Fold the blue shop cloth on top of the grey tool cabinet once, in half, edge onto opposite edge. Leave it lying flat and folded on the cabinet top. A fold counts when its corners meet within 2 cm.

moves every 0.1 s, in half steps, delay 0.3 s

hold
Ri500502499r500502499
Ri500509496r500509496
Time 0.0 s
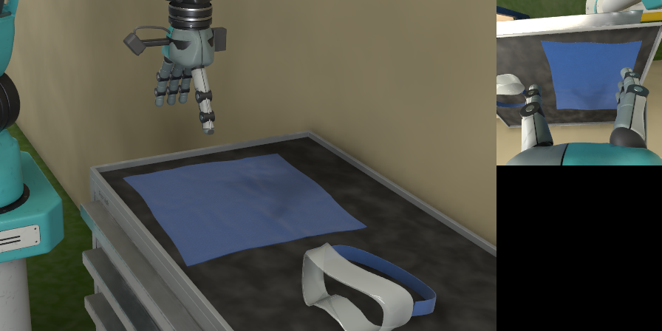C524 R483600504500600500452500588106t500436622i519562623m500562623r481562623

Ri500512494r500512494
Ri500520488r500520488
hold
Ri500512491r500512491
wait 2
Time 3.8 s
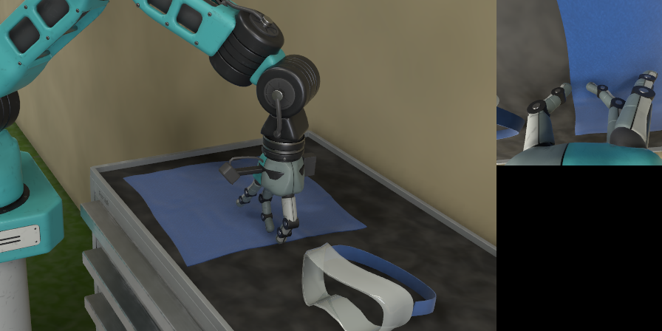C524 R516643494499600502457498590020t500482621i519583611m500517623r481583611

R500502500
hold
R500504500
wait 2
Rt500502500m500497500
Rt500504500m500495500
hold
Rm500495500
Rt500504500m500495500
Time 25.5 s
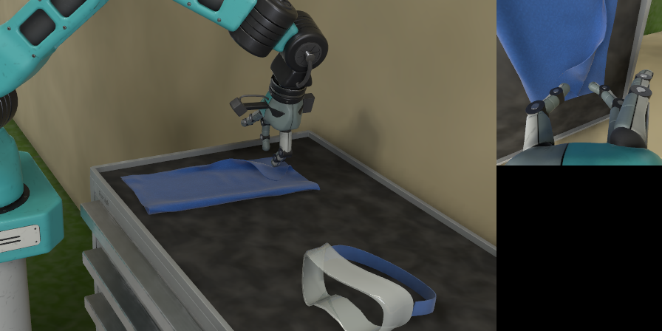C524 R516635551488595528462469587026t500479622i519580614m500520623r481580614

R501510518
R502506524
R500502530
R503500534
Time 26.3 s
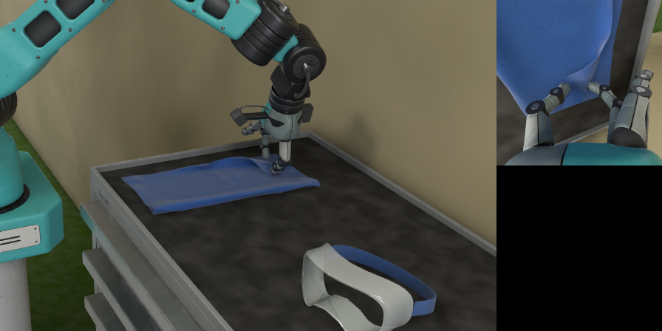C524 R517641556488595528462470587026t500479622i519580614m500520623r481580614

R503500544
R503500546
R501498544
R497494542
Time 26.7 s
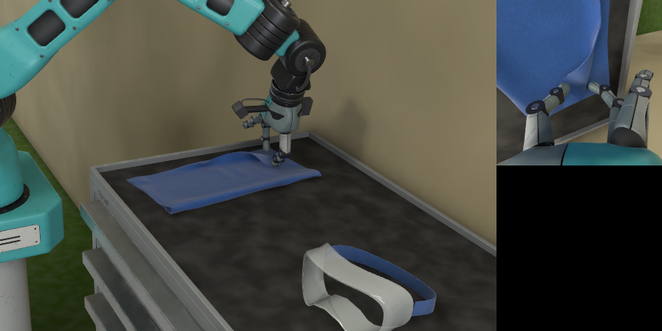C524 R517641565488595528462470587026t500479622i519580614m500520623r481580614

R493482535
R492470525
R495462512
R498462506
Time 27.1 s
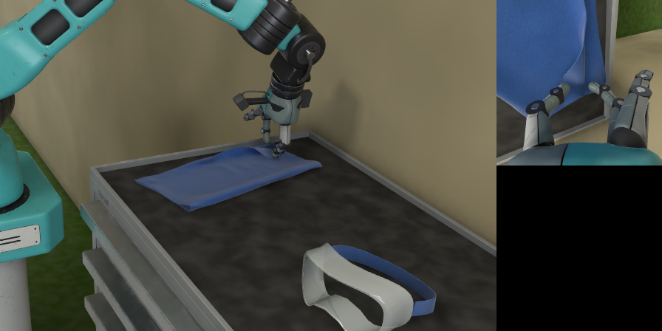C524 R518640574488595528462469587026t500479622i519580614m500520623r481580614

R498474500
hold
R500500500
hold
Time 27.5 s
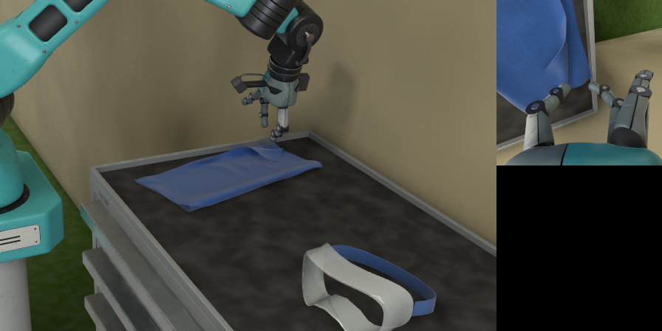C524 R517633578488595528462469587026t500479622i519580614m500520623r481580614

R500500498
R499506486
R498512476
R498520474
R500524478
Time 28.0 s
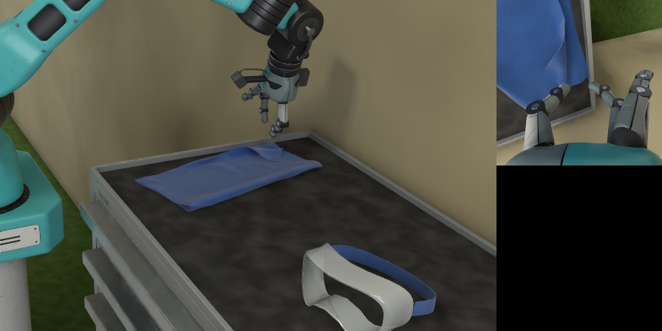C524 R516632578488595528462469587026t500479622i519580614m500520623r481580614

R499526486
R500526494
R500522500
R500518502
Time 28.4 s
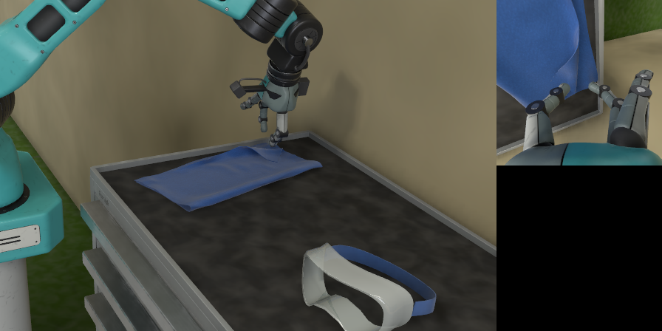C524 R516636573488595528462469587026t500479622i519580614m500520623r481580614

R500510502
R500504498
R501500490
R504500480
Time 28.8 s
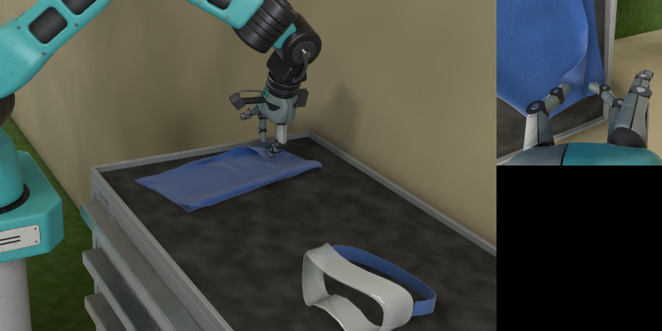C524 R516640572488595528462469587026t500479622i519580614m500520623r481580614

R506500471
R505500465
R505500464
R505500465
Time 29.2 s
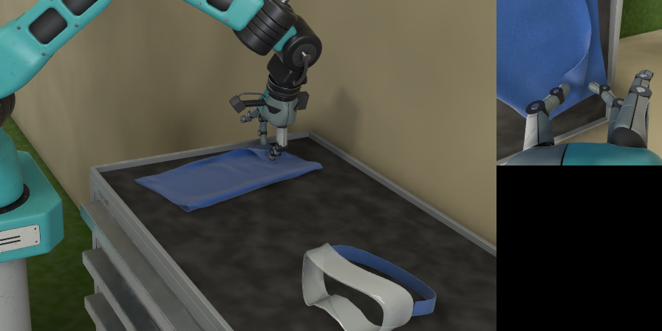C524 R516641570488595528462469587026t500479622i519580614m500520623r481580614

R504500470
R502500478
R503500488
R502498496
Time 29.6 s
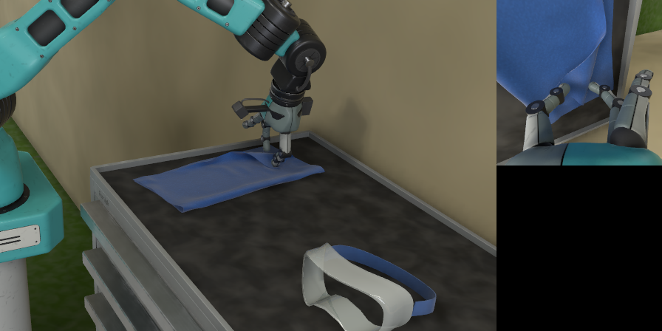C524 R518641563488595528462469587026t500479622i519580614m500520623r481580614

R500488500
R500476500498502500500t500502500i500506495m500498500r500506495
R500474500492512499500t500505500m500495500
R500476498484522495500t500504499i500505496m500494498r500505496
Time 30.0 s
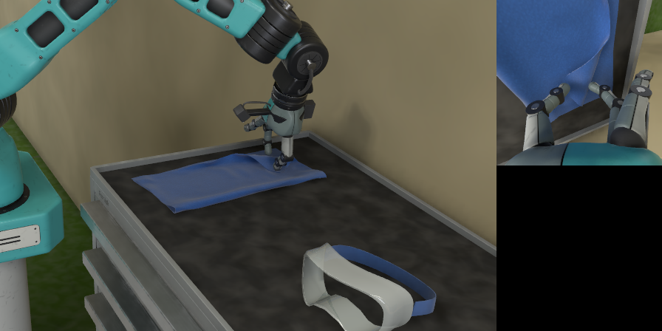C524 R518641560488595528462469587026t500479622i519580614m500520623r481580614

R503478492477528494500t500501500i500503497m500499500r500503497
R505480484475530494500m500499500
R506484477477530494500t500503499i500500499m500496499r500500499
R508484475477528494500t500501500i500502498m500499500r500502498
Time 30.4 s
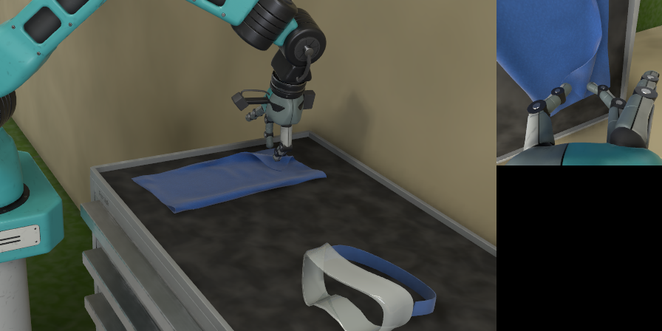C524 R518636560491597523469475592020t500482622i519585610m500516623r481585610

R507490483486518497500t500502500m500498500
R502496496t500504499i500501499m500495499r500501499
Rt500499500i500503497m500501500r500503497
Rt500500501i500502498m500502501r500502498
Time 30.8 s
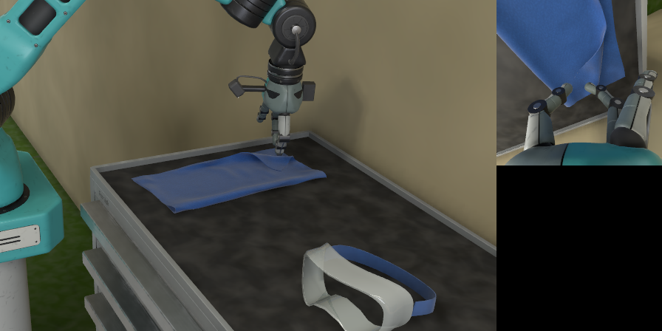C524 R520632555499600508489492599016t500483621i519583612m500514622r481583612

R500502500t500499501i500502498m500503501r500502498
R504512504
R509522507i500502498r500502498
R511530507i500502498r500502498
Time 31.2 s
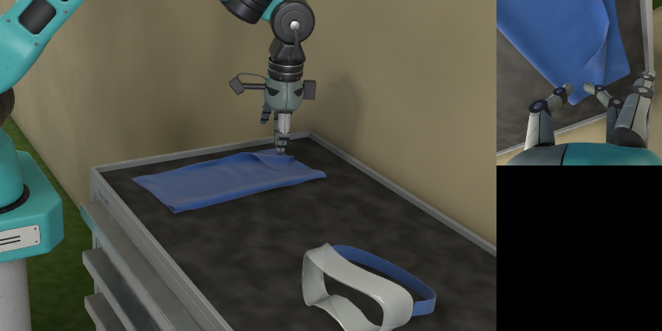C524 R520632554500600506492494599014t500484621i519582612m500513622r481582612

R508532505
R504530504i500503497r500503497
R500528502
R500524500
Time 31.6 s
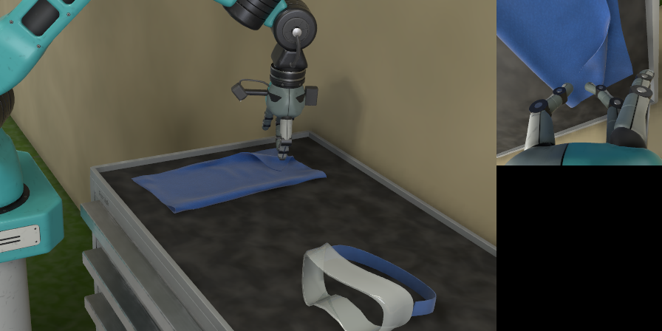C524 R521636555499600506491494599016t500484622i519580613m500514623r481580613

R500518500
R500510500
hold
hold
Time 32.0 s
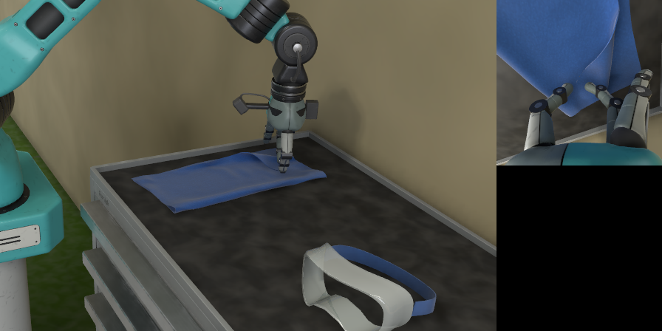C524 R522642556499600506491494599016t500484622i519580614m500514623r481580614

Rt500503500i500507494m500497500r500507494
Rt500505500m500495500
Ri500506495r500506495
Rt500504500m500495500
Rt500504500m500495500
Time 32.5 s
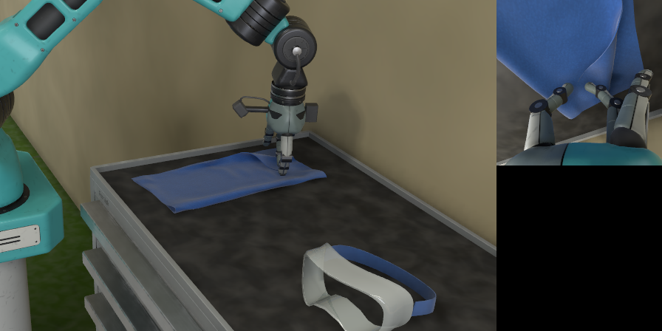C524 R522643556500600506491494599015t500484622i519580614m500514623r481580614

Rt500504500m500495500
Rt500504500m500495500
Rt500504500m500494500
Rt500504500m500494500
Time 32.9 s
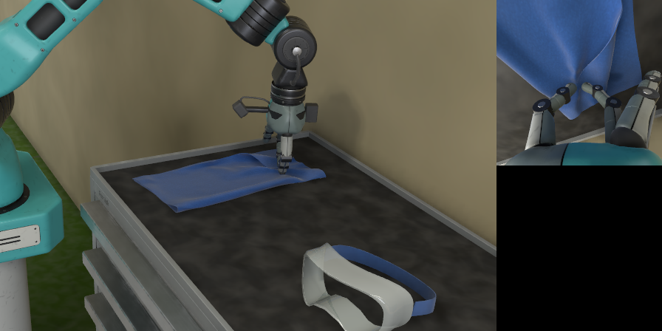C524 R522643556500600506491494599006t500489621i519586609m500509623r481586609

Rt500505500m500494499
Rt500505500m500499499
Rt500506500
Rt500504498m500492497
R500504500t500505497i500497502m500488496r500497502
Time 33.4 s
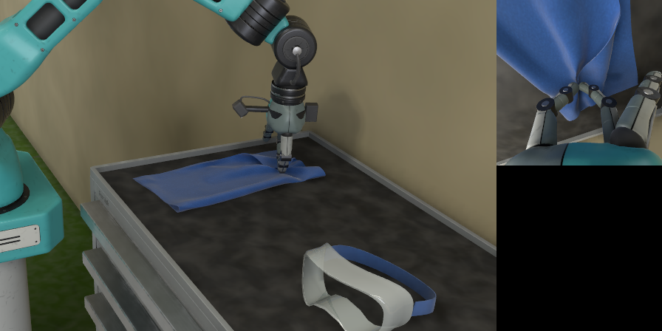C524 R522643556500600506491494599000t500493623i519586609m500506624r481586609

Ri500495504r500495504
Ri500495504r500495504
Ri500495504r500495504
Ri500495504r500495504
Ri500495504r500495504
R500500500i500496503r500496503
R500492504
R501486510i500499500r500500499
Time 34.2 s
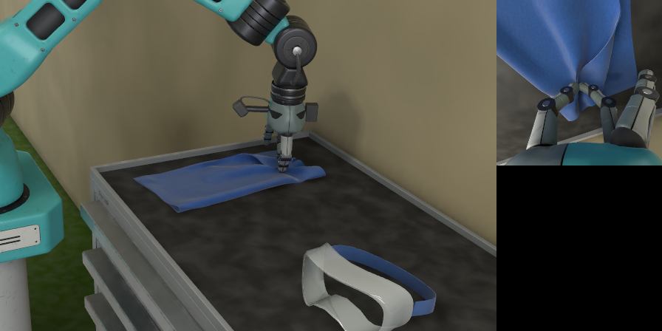C524 R522643556500600506491494599000t500493622i519579614m500505624r481579614

R499482512r500500499
R499484514i500499500r500499500
R499484516i500497501r500497502
R499490514
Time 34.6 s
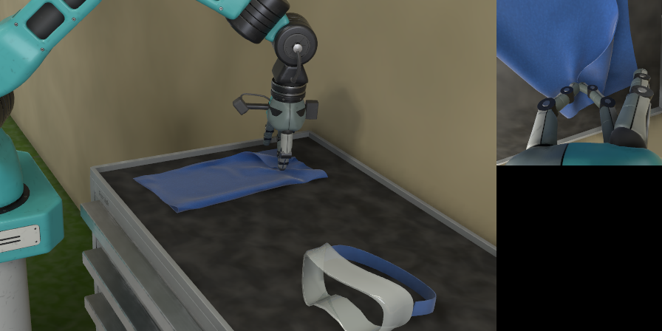C524 R522641557499600506491494599000t500494622i519576617m500504624r481576617

R499494508t500504499i500500501m500494497r500499501
Ri500504498r500503498
Ri500504497r500504497
Rt500503498i500505496m500495497r500505497
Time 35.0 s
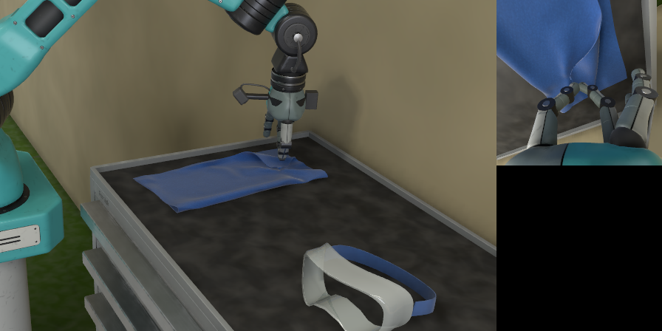C524 R522638559500600506491494599000t500494622i519574617m500504624r481574617

Rt500503499i500507494r500505497
Rr500504497
Rt500503498m500493497r500501499
Ri500504497
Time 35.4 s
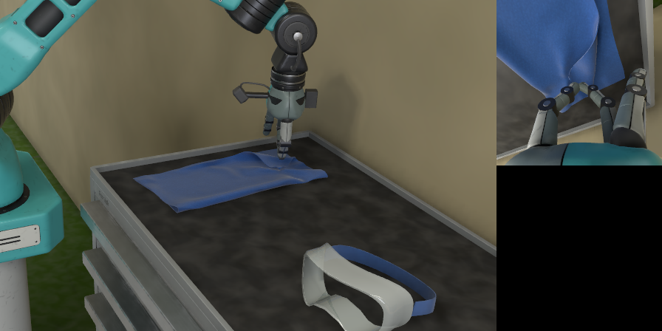C524 R522638560500600506491494599000t500494622i519575617m500505624r481577616

Rr500498501
Rr500498502
R500498500508500501500t500501499m500496498r500499501
R498494498522500502500t500494500i500503497m500504499r500503498
R496494496532500502500t500487500i500503497m500513500r500506495
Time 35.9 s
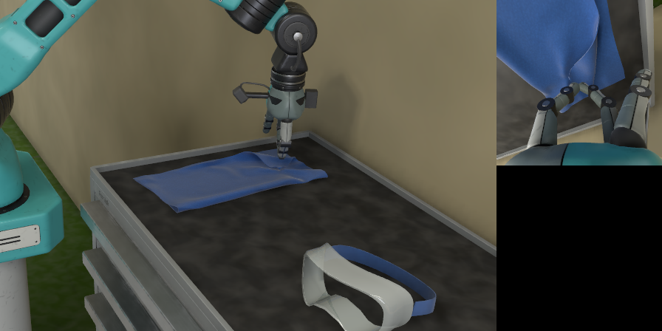C524 R522638560499600506491494599000t500494622i519579614m500505624r481579614

R494496496534500503500t500485500i500506495m500516500r500507494
R496502496526500502500t500488500i500507494m500513500
R500512496514500501500t500493500
R500518500i500503497
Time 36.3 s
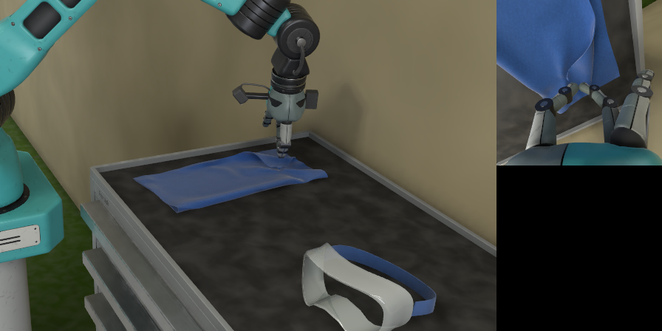C524 R521637560499598519491481598003t500490622i519580613m500508623r481581613

R500520502t500499500m500501500
R500514504
R501506510m500499500
R499500516
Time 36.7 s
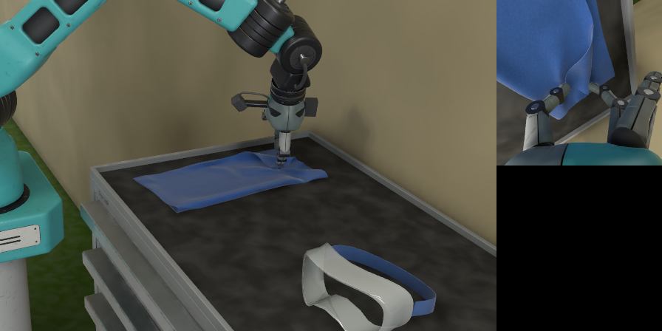C524 R521638560497595531492469595026t500479622i519586608m500520623r481586609

R498500524
R498500528
R498500532
R500500532
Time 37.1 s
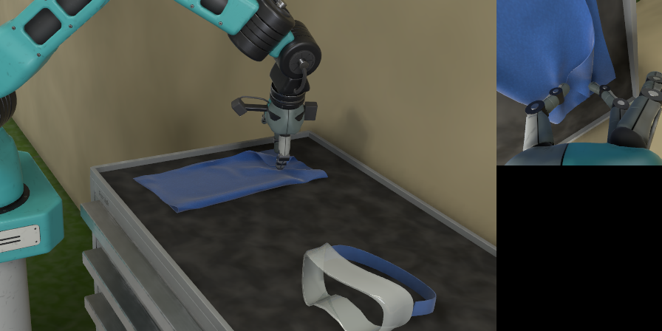C524 R521641562497595531492469595026t500479622i519586608m500520623r481586609

R500500532
R498500532
R499500534
R499498534
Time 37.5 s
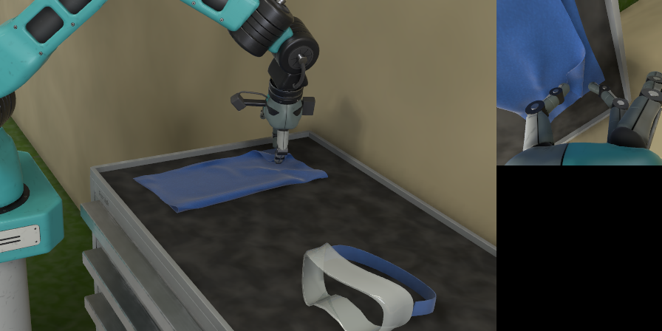C524 R520641568497595531492469595026t500479622i519586608m500519623r481586609

R499498534
R498496532
R498496532
R498492532
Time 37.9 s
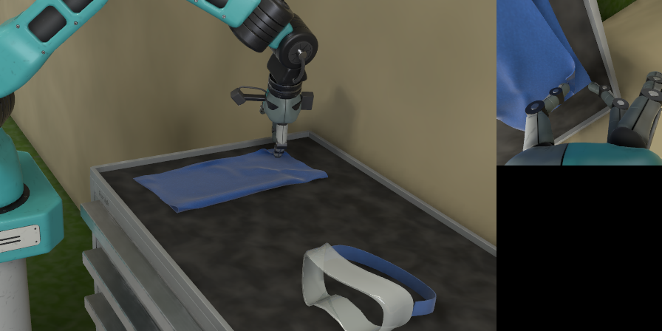C524 R520641575497595531492469595026t500479622i519586608m500519623r481586609

R498484530
R500474522
R501466512
R500466506
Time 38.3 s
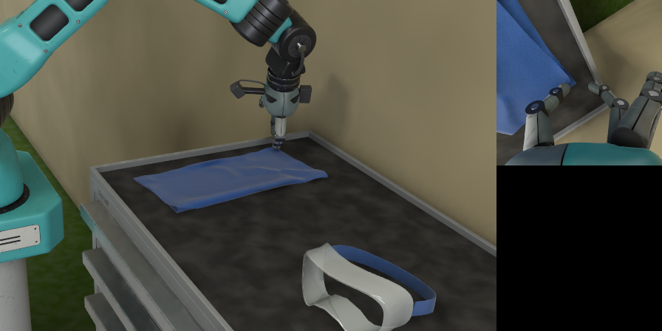C524 R520640582497595531492469595026t500479622i519586608m500519623r481586609

R498472504
R500484502
R500494500
hold
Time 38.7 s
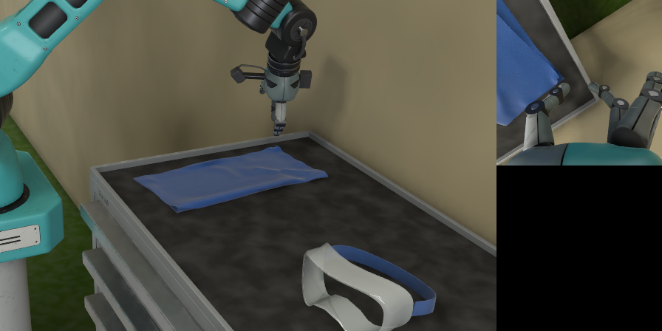C524 R520633585497595531492469595026t500479622i519586608m500519623r481586609

hold
R499504490502500500500
R499508480504500500500
R496514474506500502500
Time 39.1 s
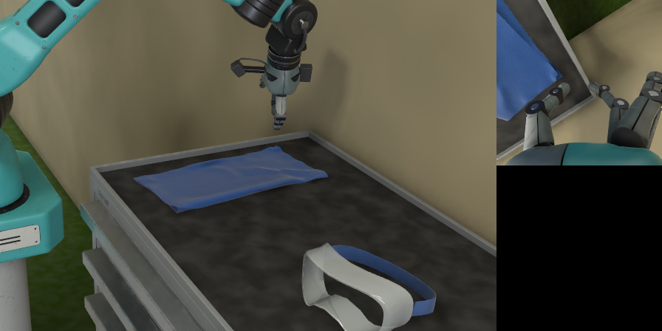C524 R520631586497595531492469595026t500479622i519586608m500519623r481586609

R496518476506500502500
R499522480
R499524486504500500500
R499524490
